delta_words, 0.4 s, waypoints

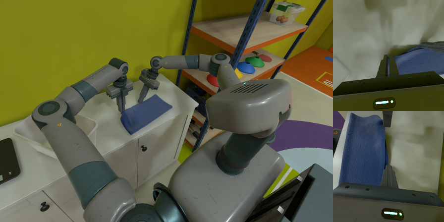R -72 720 802, -32 90 -30, -69 0 73, 0. L -162 682 681, 0 100 0, 69 0 73, 6. Camera 739, 9 70 71, 99 -13 0

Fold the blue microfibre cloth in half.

R right 1 down 5 near 1 tipaway 0 L left 5 up 1 near 4 tipaway 0
